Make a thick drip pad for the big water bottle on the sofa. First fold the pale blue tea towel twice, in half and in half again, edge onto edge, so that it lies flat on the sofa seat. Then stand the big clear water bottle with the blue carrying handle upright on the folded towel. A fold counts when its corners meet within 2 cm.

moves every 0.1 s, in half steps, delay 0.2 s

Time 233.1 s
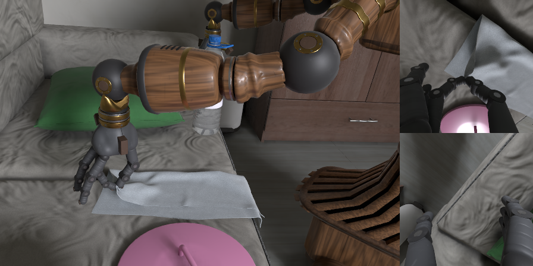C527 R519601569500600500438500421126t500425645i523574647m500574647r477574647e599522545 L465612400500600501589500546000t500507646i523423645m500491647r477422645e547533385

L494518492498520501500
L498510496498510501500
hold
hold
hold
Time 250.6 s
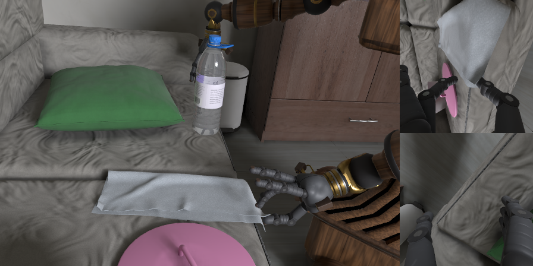C527 R519601569500600500438500421126t500425645i523574647m500574647r477574647e599522545 L549621399412547491547588505033t500527645i523398629m500476646r477398629e640528366

hold
Lt500496500m500503500
L499502503m500504500
L499502507t500495500
L500502509t500496500m500504500
L499502507t500496500m500504500
L500502504t500496500m500504500
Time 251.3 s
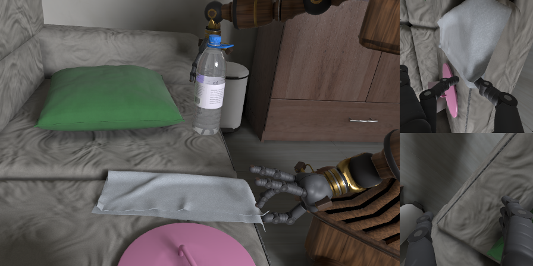C527 R519601569500600500438500421126t500425645i523574647m500574647r477574647e599522545 L549621400412547490547588505026t500523645i523398629m500479646r477398629e640528366

L504504503t500496500m500504500
Lt500496500m500504500
L503502501t500496500m500504500
L503504501t500496500m500504500
L504506500t500496500m500504500
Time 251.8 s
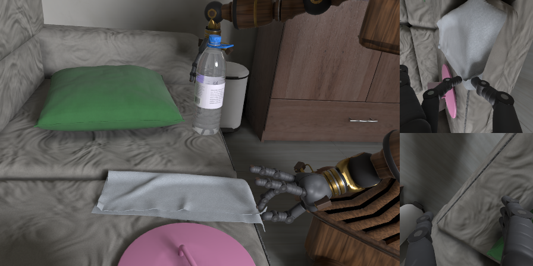C527 R519601569500600500438500421126t500425645i523574647m500574647r477574647e599522545 L549622401412547490547588505015t500518645i523398629m500484646r477398629e641530368

L504504500t500496500m500504500
L503504501t500496500m500504500
Lt500496500m500504500
Lt500496500m500504500
Lt500496500m500504500
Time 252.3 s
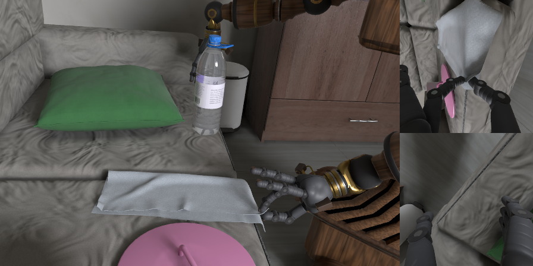C527 R519601569500600500438500421126t500425645i523574647m500574647r477574647e599522545 L550623401412547490547588505004t500512645i523398629m500490646r477398629e642530369

Lt500496500m500505500
Lt500495500m500506500
Lt500494499m500507499
Lt500497499m500504498
Lt500488494i500502502m500518491r500502502
Lt500479489i500506505m500530482r500506505
Lt500477488m500534479r500506505
L501498497t500480489i500506505m500531482r500506505
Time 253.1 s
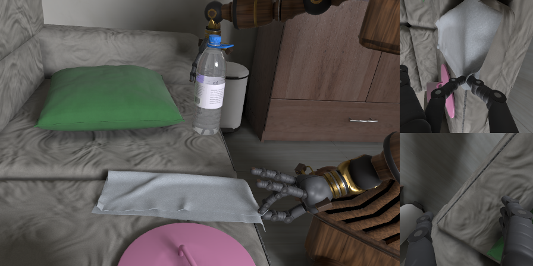C527 R519601569500600500438500421126t500425645i523574647m500574647r477574647e599522545 L550624401412547490547588505000t500509646i523398629m500493648r477398630e642530369

L502500495t500481490i500506505m500528484r500506505
L502500490t500482491i500507505m500526485r500507505
L503498488t500482491i500507505m500525486r500507505
L504498485i500507504m500524487
L504498485t500483492i500507504r500505503
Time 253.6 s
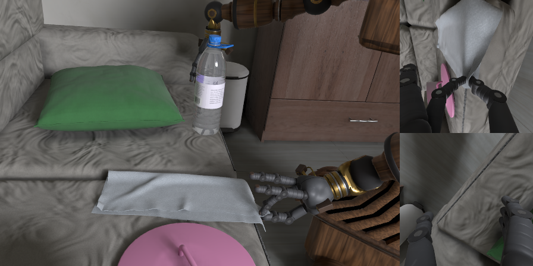C527 R519601569500600500438500421126t500425645i523574647m500574647r477574647e599522545 L551624400412547490547588505000t500509646i523407637m500494648r477407637e642530368

L503498488m500524487r500503502
L502498490t500484492i500506503r500503501
Lm500524487r500502501
Li500504502r500502501
Li500504502r500504502
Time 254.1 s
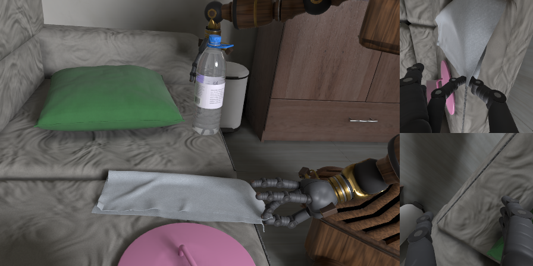C527 R519601569500600500438500421126t500425645i523574647m500574647r477574647e599522545 L551623396412547491547588505000t500509646i523417643m500494648r477414642e640528366

Lt500485493m500524487r500503502
L502500499r500503501
hold
hold
Lr500503501
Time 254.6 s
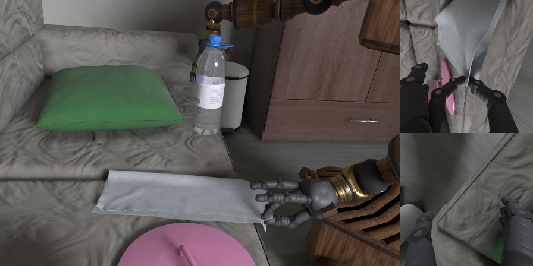C527 R519601569500600500438500421126t500425645i523574647m500574647r477574647e599522545 L551623396412547490547588505000t500508645i523422645m500492648r477418644e640528366

hold
hold
hold
Lt500490495i500496498m500517491r500497499
Lt500506499i500487493m500498497r500487493
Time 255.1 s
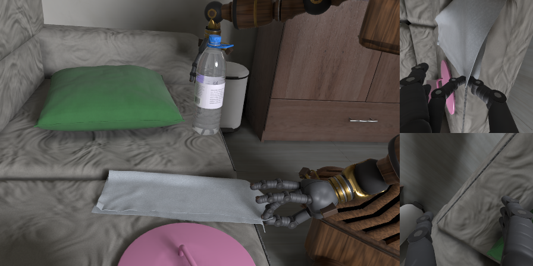C527 R519601569500600500438500421126t500425645i523574647m500574647r477574647e599522545 L551623396412547490547588505000t500508646i523422645m500493648r477422645e640527366

Lt500521500i500483490m500481499r500482489
Lt500524500i500481487m500476499r500484489
Lt500520500i500488491m500479500r500486490
Li500492493r500492494
Lt500504500m500496500r500496496
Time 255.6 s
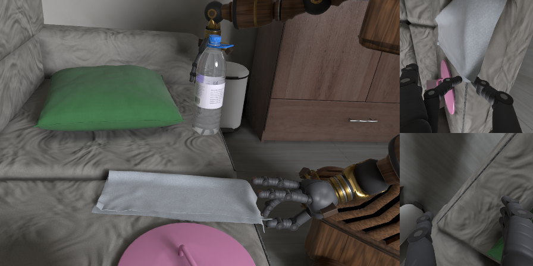C527 R519601569500600500438500421126t500425645i523574647m500574647r477574647e599522545 L551623396412547490547588505025t500522646i523406636m500479647r477406636e640527366

hold
Lr500497498
L502500499
L507500501r500497497
L514498502
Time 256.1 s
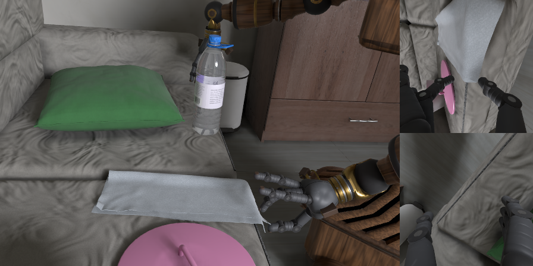C527 R519601569500600500438500421126t500425645i523574647m500574647r477574647e599522545 L551623396412547490547588505046t500532645i523398629m500469647r477400632e640527366

L521500507
L526502516
L524504526
L519506535
L512510543
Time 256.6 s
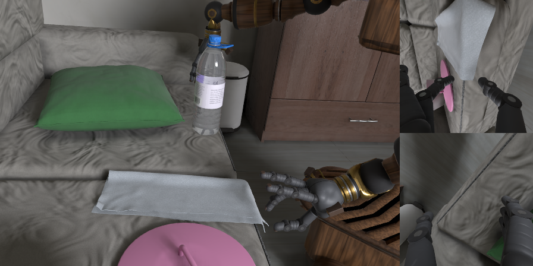C527 R519601569500600500438500421126t500425645i523574647m500574647r477574647e599522545 L556623398412547490547588505046t500532645i523398629m500469647r477397629e645527369

L505512547
L499512543
L495510536
L495508522
L498504510
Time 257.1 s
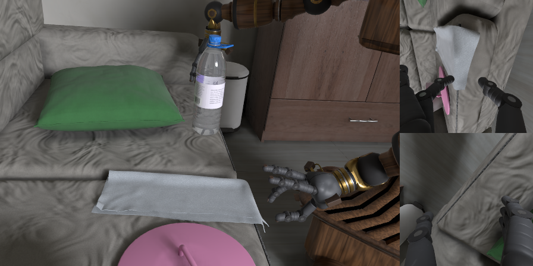C527 R519601569500600500438500421126t500425645i523574647m500574647r477574647e599522545 L558626409412547490547588505046t500532645i523398629m500469647r477397629e652533379

hold
hold
L494500501t500501500m500499500
L486502503t500504500m500497500
L476504505499500503500
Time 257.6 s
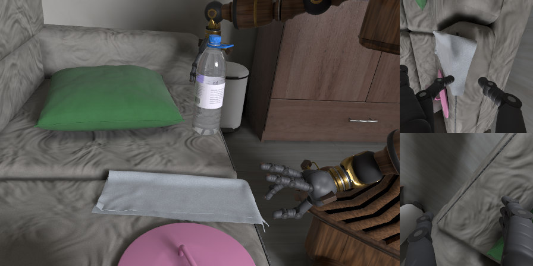C527 R519601569500600500438500421126t500425645i523574647m500574647r477574647e599522545 L558627412412547490547588505046t500532645i523398629m500469647r477397629e653535382

L468504507
L464502509
L466502508501500502500
L470502506
L475500503
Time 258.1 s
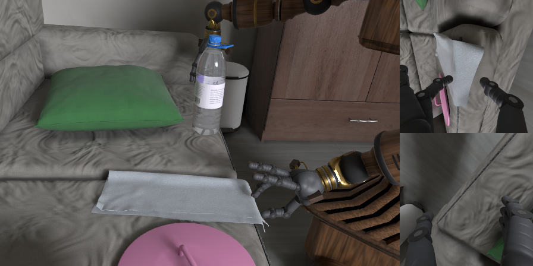C527 R519601569500600500438500421126t500425645i523574647m500574647r477574647e599522545 L550628414412546490546589505052t500536645i523398629m500466647r477397629e648539382

L483498502
L489500501
hold
hold
L500498500
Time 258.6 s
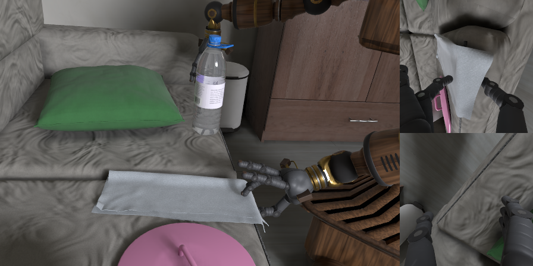C527 R519601569500600500438500421126t500425645i523574647m500574647r477574647e599522545 L545628415411545491545589505052t500536645i523398629m500466647r477397629e643542381

hold
Lt500495500m500504500
L504494498t500494500m500505500
L505490497m500505500
L506488495t500494500m500505500
L508486494t500494500m500505500
L510486493t500494500m500505500
